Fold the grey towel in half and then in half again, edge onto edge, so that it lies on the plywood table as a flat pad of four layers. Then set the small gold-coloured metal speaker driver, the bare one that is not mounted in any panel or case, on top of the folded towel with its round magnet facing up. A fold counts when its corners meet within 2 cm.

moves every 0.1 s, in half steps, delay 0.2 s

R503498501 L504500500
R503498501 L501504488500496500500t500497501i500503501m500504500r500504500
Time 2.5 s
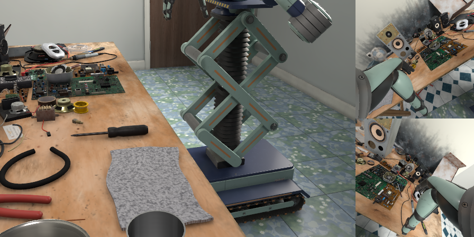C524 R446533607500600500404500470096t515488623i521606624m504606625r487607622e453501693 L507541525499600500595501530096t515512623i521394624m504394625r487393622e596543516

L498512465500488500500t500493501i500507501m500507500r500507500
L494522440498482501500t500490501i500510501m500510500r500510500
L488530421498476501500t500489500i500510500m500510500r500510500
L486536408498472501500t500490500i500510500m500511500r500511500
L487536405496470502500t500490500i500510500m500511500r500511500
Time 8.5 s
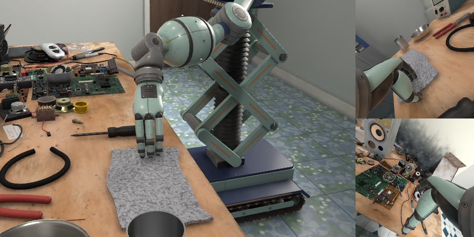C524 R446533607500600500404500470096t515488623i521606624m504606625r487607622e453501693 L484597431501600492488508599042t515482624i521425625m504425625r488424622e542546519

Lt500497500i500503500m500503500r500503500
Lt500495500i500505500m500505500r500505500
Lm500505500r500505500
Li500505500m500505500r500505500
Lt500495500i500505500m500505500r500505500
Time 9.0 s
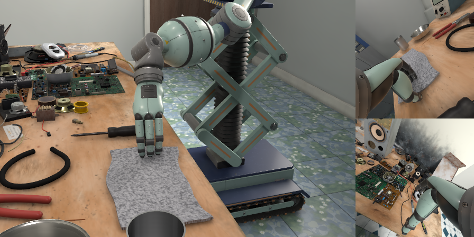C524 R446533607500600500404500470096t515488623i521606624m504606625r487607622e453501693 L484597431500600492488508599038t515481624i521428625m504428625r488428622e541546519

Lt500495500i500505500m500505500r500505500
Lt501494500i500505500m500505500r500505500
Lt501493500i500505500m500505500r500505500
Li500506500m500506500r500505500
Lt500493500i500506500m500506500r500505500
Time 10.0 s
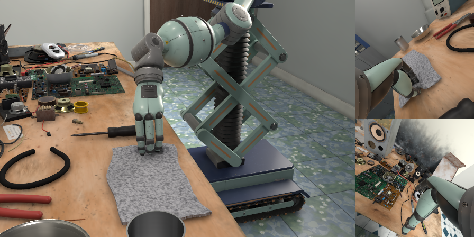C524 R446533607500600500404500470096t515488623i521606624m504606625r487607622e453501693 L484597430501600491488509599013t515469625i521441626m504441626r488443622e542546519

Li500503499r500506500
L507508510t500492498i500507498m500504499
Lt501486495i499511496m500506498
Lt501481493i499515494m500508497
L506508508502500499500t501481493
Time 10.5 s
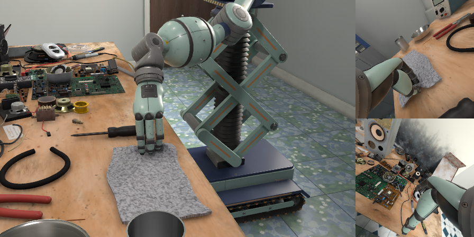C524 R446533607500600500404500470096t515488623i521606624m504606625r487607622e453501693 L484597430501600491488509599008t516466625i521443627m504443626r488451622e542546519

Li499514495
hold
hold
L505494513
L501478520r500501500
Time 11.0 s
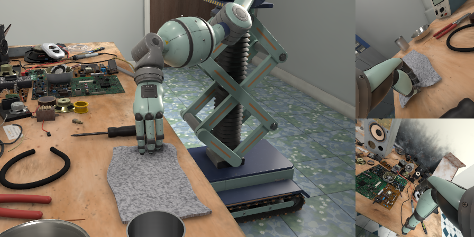C524 R446533607500600500404500470096t515488623i521606624m504606625r487607622e453501693 L484597430501600491488509599006t516465624i522444627m504444625r488451622e542546519

L499456525
L495438534503498501500
L487432545505498502500
L480432553508498503500
L477432559508496503500
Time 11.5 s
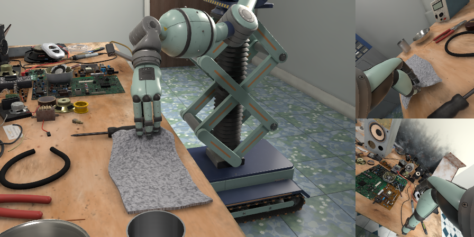C524 R446533607500600500404500470096t515488623i521606624m504606625r487607622e453501693 L482587436501600492488508599006t516465624i522445627m504445625r488452622e546546518

L477432559510496502500
L479442551509496500500
L484456540507498501500
L494478523
L502492508
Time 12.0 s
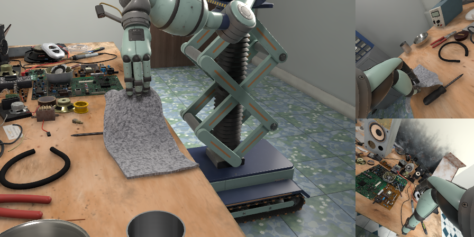C524 R446533607500600500404500470096t515488623i521606624m504606625r487607622e453501693 L475570451500600499485501599006t516465624i522445626m504445625r488452622e544544517

hold
hold
hold
L516502487496500502500
L528508467491498505500
L541516452488498506500
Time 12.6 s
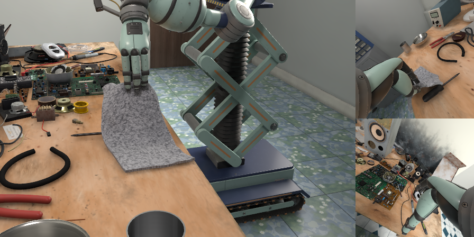C524 R446533607500600500404500470096t515488623i521606624m504606625r487607622e453501693 L475568452500600500485500599006t516465624i522445626m504445625r488452622e543543518

L544524446488500506500
L540532446488498506500
L533542454489498505500
L527548461491500505500e491506505
L523548466493500504500e482502505
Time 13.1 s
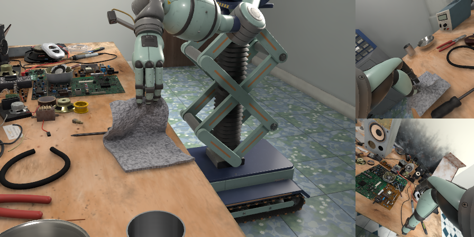C524 R446533607500600500404500470096t515488623i521606624m504606625r487607622e453501693 L483574439495599490484509598005t516465624i522444627m504445625r488452622e551545516

L518548470
L517548476496500502500
L515538481495500503500
L513528486
L511514495
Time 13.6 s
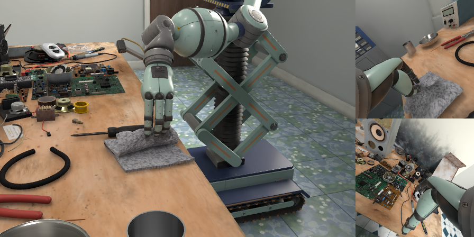C524 R446533607500600500404500470096t515488623i521606624m504606625r487607622e453501693 L487587429492599485483513598005t516465624i522444627m504445625r488452622e552547516

L507502501
hold
hold
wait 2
L504498503
L504496503
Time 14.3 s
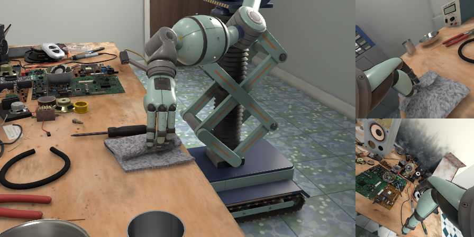C524 R445533607500600500404500470096t515488623i521606624m504606625r487607622e453501693 L488591426492598484483515597005t516464624i522444627m504445625r488452622e552548517

hold
hold
hold
L502484512
L497468520
L496450527
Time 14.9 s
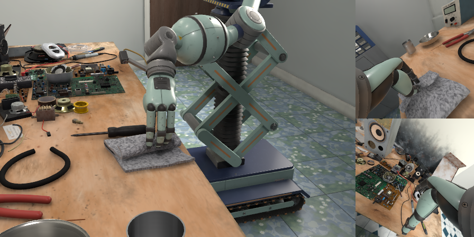C524 R446533607500600500404500470096t515488623i521606624m504606625r487607622e453501693 L488591426492598484483515597005t516464624i522444627m504445625r488452622e551547517

L495442530
L489450514
L489468497
L499504485
L510536479
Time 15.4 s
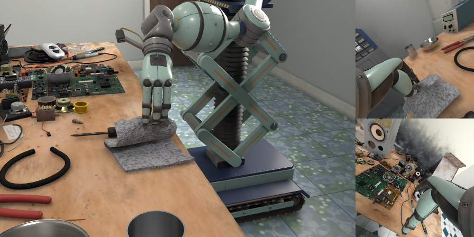C524 R446533607500600500404500470096t515488623i521606624m504606625r487607622e453501693 L486579431492598483483515597005t516464624i522444627m504445625r488452622e553546516

L515548477
L518546477
L514538484
L513528491
L511514499
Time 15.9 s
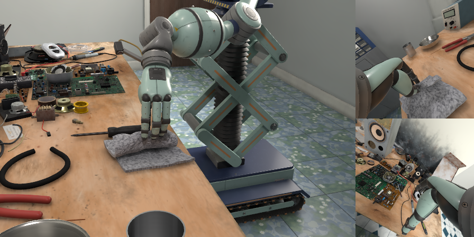C524 R446533607500600500404500470096t515488623i521606624m504606625r487607622e453501693 L486587424492598484483515597005t516464624i522444627m504445625r488452622e547545517

L506504504
hold
hold
hold
L508498507
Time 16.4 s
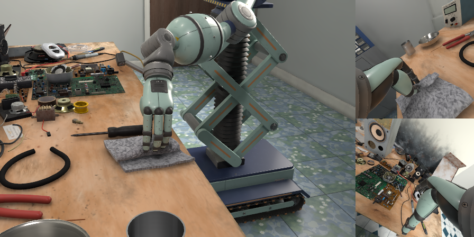C524 R446533607500600500404500470096t515488623i521606624m504606625r487607622e453501693 L487591422492598484483515597005t516464624i522444627m504445625r488452622e545544517

Lt500490497i499506497m500500499r499493501
Lt499505500i499490500m500489500r499484501
Lt499515500i499483500m500484500r500473501
Lt499517501i499483499m501485500r501483499
Lt500512500i500490499
Lm500496500r500496499
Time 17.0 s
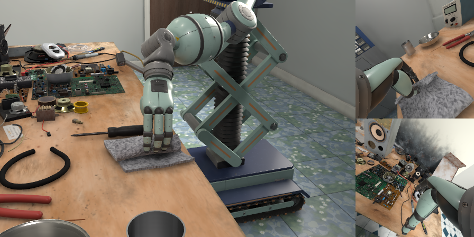C524 R445533607500600500404500470096t515488623i521606624m504606625r487607622e453501693 L487591422492598483483515597019t515469624i521435627m504435625r487436623e545545517

hold
hold
hold
hold
hold
L506494508
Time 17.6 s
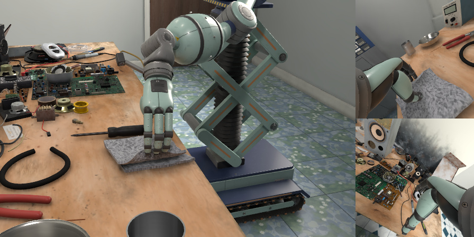C524 R445533607500600500404500470096t515488623i521606624m504606625r487607622e453501693 L487591422492598483483515597041t515481624i521425626m504425625r487425622e545545517

L506478508
L506458508
L511444508502512499500
L517442507503524496500
L522456504503532496500
L524472503504534495500
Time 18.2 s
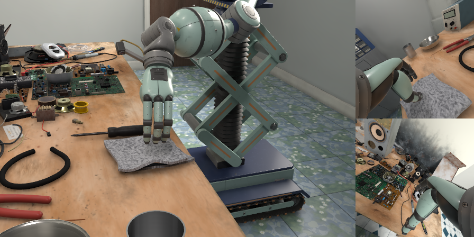C524 R445533607500600500404500470096t515488623i521606624m504606625r487607622e453501693 L487583423492598484487515598041t515481624i521425626m504425625r487425622e548544516

L525480501504536495500
L525482501504536494500
L526482502504536494500
L526484502504536495500
L528484501504536495500
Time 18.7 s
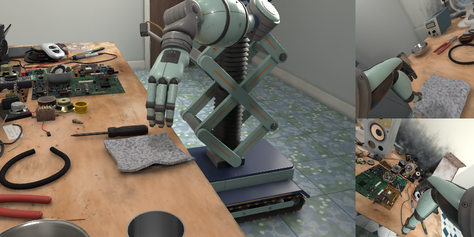C524 R445533607500600500404500470096t515488623i521606624m504606625r487607622e453501693 L492575423492599488516513598041t515481624i521425626m504425625r487425622e560541512

L526484502506536495500
L524484503506534495500
L526484502504534495500
L527484504504536494500
L525486505504536494500
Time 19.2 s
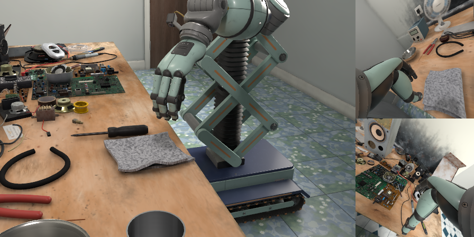C524 R446533607500600500404500470096t515488623i521606624m504606625r487607622e453501693 L498571422496600495552507585041t515481624i521425626m504425625r487425622e565537510

L519488506503530496500
L514490506503522496500
hold
L506498508500504500500
hold
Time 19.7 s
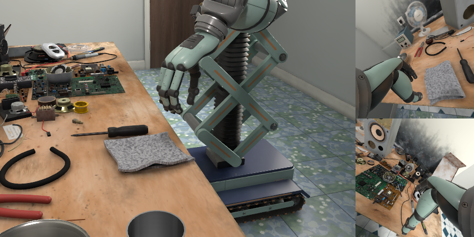C524 R446533607500600500404500470096t515488623i521606624m504606625r487607622e453501693 L502567422499600498574503568041t515481624i521425626m504425625r487425622e562531509

hold
L503504505502490504500
L499510503502482508500
L496514500502474512500
L495516498504468516500
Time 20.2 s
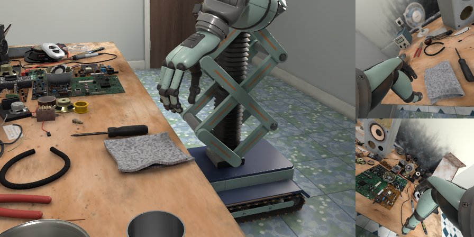C524 R446533607500600500404500470096t515488623i521606624m504606625r487607622e453501693 L503567422498600499574502567041t515481624i521425626m504425625r487425622e562531509

L492518497505468518500
L492518497504468516500
L492518497504466516500
L493518499504466516500e485512506
L493518499502466517500
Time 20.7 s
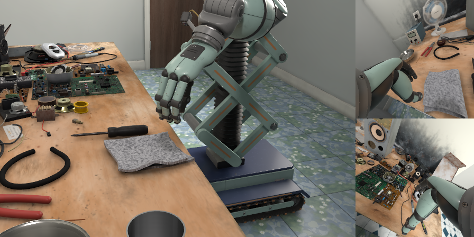C524 R446533607500600500404500470096t515488623i521606624m504606625r487607622e453501693 L499571420485599501552507585041t515481624i521425626m504425625r487425622e563536510

L494516496502466517500
L490516498505466518500
L490518498505466518500
L491518500504466516500
L493518499504466516500
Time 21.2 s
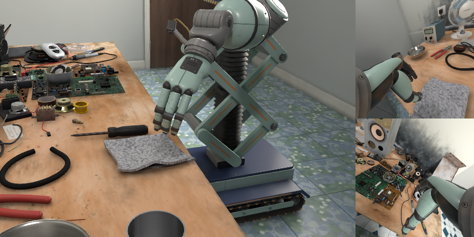C524 R446533607500600500404500470096t515488623i521606624m504606625r487607622e453501693 L495576418470595498521509597041t515481624i521425626m504425625r487425622e564540511

L491518500505468518500
L490516498502468517500
L490518498502466517500
L491516500504466516500
L495514503505472513500
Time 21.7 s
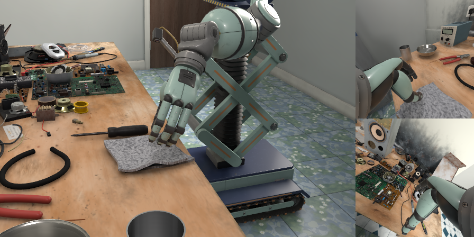C524 R446533607500600500404500470096t515488623i521606624m504606625r487607622e453501693 L490581416457590490489505599041t515481624i521425626m504425625r487425622e559544513

L497510504503480510500
L500504504501490506500
hold
hold
L507512505
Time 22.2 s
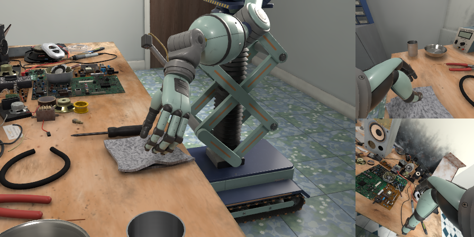C524 R445533607500600500404500470096t515488623i521606624m504606625r487607622e453501693 L487584415450585483467500595041t515481624i521425626m504425625r487425622e554545515

L507526505
L507536505499500498500
L506538504
L505528506
L506516508
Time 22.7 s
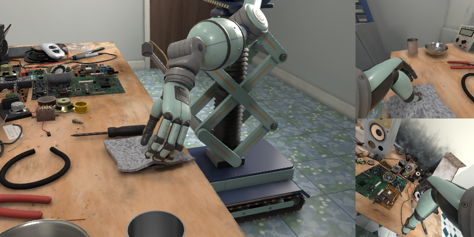C524 R446533607500600500404500470096t515488623i521606624m504606625r487607622e453501693 L487590414451585483467500595041t515481624i521425626m504425625r487425622e552546516

hold
hold
hold
hold
L507498510t500496500i500504500m500504500r500504500
L507500510t500495500i500506500m500505500r500506500
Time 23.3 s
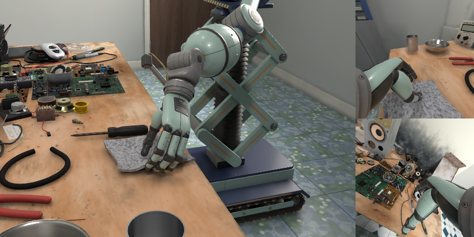C524 R446533607500600500404500470096t515488623i521606624m504606625r487607622e453501693 L487594414451586483467500595041t515481624i521425626m504425625r487425622e550546517

Li500506500m500505500
L505498509t500496500i500506500m500506500r500506500
Lt500497500i500506500m500505500r500506500
L505498511t500497500i500506500m500506500r500506500
Lt500496500i500506500m500506500r500506500
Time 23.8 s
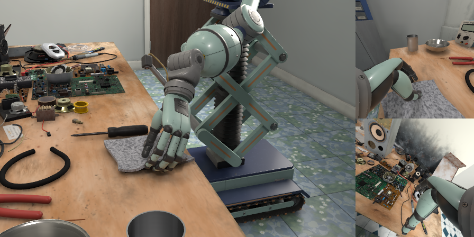C524 R446533607500600500404500470096t515488623i521606624m504606625r487607622e453501693 L487595414451586483467500595029t515476624i521432626m504432626r487431622e550547517

L507496510i500506500m500506500r500506500
L506494508t499496500i500507499m500506499r500506500
L505494509t499496500i500507499m500506499r500506500
L505492509t500496500i500506500m500505500r500506500
L507492510t500495500i500504500m500504500r500506500
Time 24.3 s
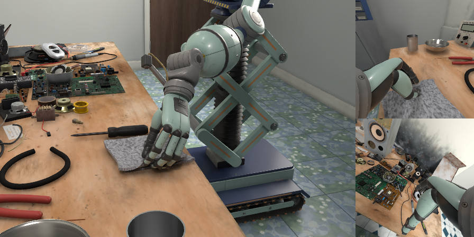C524 R446533607500600500404500470096t515488623i521606624m504606625r487607622e453501693 L487594415451586483467500595015t515471624i521442626m504441625r487441622e551547517

L507492510t500495500i500505500m500505500r500506499
Lt500495500i500506499m500505500r500506499
L504496507t500494500m500505500
Lt500492500m500505500
Lt501493498m500502499
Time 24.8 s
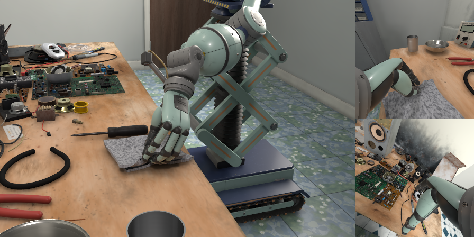C524 R446533607500600500404500470096t515488623i521606624m504606625r487607622e453501693 L487593415451586483467500594003t515467625i521448626m504449625r487451621e552548517

Lt502485495i499508497m501505497
Lt502479493i499510496m501508496
Lt502479493i499510496
L506498508m501509496
Li497508496
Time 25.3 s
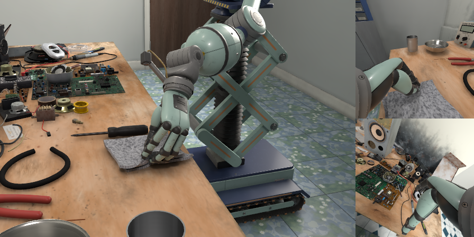C524 R446533607500600500404500470096t515488623i521606624m504606625r487607622e453501693 L487593415451586483467500595000t515462625i522454624m504449626r487453621e551547517

Li495506497
hold
Lm501501499
Lm501506496
hold
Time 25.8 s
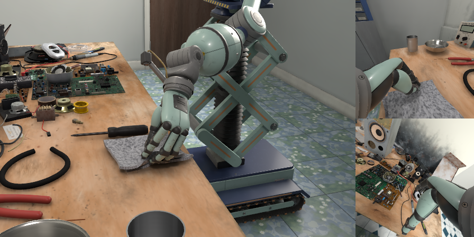C524 R446533607500600500404500470096t515488623i521606624m504606625r487607622e453501693 L487593415451586483467500595000t515461625i520453624m504449627r487453621e552548517

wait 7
Lt500495499i501501500m500503499
Lt501488496i501504498m500505497
Lt502481493i500509496m500507496
L506496508t502480492i499510496m501508496
L506492508t502479492
L506488508
L505486509
